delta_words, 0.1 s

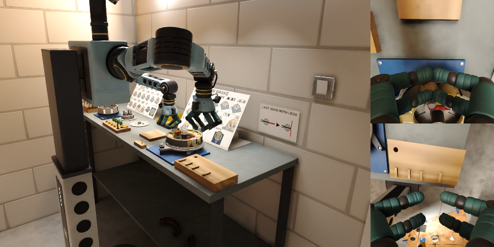R 67 326 979, 0 100 0, 70 0 -71, 20, tips 19 -18 109, 19 18 109, -19 18 108, -19 -18 109. L -82 445 1372, -1 100 1, 80 0 60, 0, tips 19 7 108, 19 -6 108, -19 -8 109, -19 7 109. Base. Camera 527, 0 29 96, 100 0 0

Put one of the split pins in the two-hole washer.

R right 0t500500500i500500500m500500500r500500500 L right 0 open 15t500510501i500490501m500492500r500509500 B500500500
